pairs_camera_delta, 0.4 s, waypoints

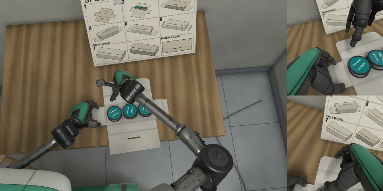R -113 -25 1260, -37 42 83, 7 -88 47, 47, tips 15 5 125, 15 89 125, 6 44 74, -10 40 66, -21 39 59. L -178 76 1275, 45 23 86, 17 92 -34, 37, tips 16 -11 125, 16 -80 126, 6 -45 63, -10 -43 56, -22 -42 51. Base. Camera 1241, 0 -35 -94

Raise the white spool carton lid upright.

R: position x=-99 y=-22 z=+2 rotation rx=-4.0 ry=-0.7 rz=-8.7 grip=-13 thumb thumb_x=+0 thumb_y=+11 thumb_z=+0 index index_x=+0 index_y=-12 index_z=+0 middle middle_x=-1 middle_y=+0 middle_z=+0 ring ring_x=-1 ring_y=+0 ring_z=+0 little little_x=+0 little_y=+0 little_z=+0 | L: position x=-67 y=+4 z=-3 rotation rx=-0.1 ry=+0.0 rz=+0.0 grip=-15 thumb thumb_x=+1 thumb_y=-26 thumb_z=-4 index index_x=+2 index_y=+27 index_z=-6 middle middle_x=+0 middle_y=+0 middle_z=+0 ring ring_x=+0 ring_y=+0 ring_z=+0 little little_x=+1 little_y=+1 little_z=+0 | base forward=+0 left=+0 turn_left=+0.0
